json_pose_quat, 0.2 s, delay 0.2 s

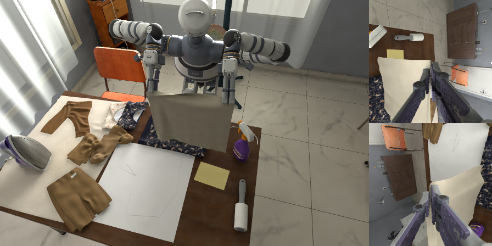R 515 -76 385, 75 13 -64, -65 6 -75, 2. L 516 239 399, 76 14 -64, 65 -6 76, 2. Camera 1167 271 1064, -59 -19 -78, -27 96 -3
{"right": {"position": [0.515, -0.076, 0.385], "rotation": [0.345, -0.642, 0.640, -0.244], "gripper": 0.002}, "left": {"position": [0.516, 0.239, 0.399], "rotation": [0.243, 0.640, 0.639, 0.350], "gripper": 0.002}}

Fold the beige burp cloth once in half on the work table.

{"right": {"gripper": 0.000}, "left": {"gripper": 0.000}}
